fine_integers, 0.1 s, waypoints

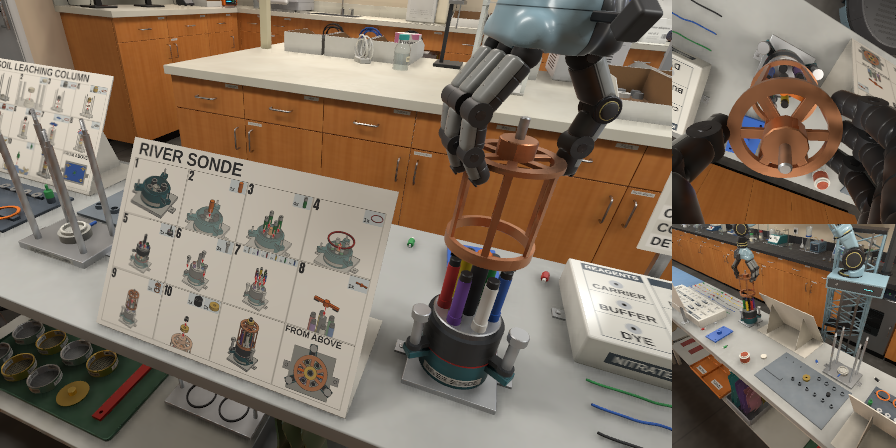R 425 -573 337, 0 0 -100, -17 99 0, 96, tips 0 -60 176, 30 50 178, 0 60 178, -30 51 178. Base. Camera 3 -413 480, 86 6 -51, 11 -99 6
42467,-57258,33734,-2711,31287,14,9636,0,-6000,17577,3034,5008,17789,0,5966,17803,-3034,5085,17797,0,0,0

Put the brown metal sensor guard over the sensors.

42477,-57300,33125,-2694,31354,8,8243,0,-3671,17395,3034,3798,17691,0,4494,17809,-3034,3841,17699,37,-10,-1
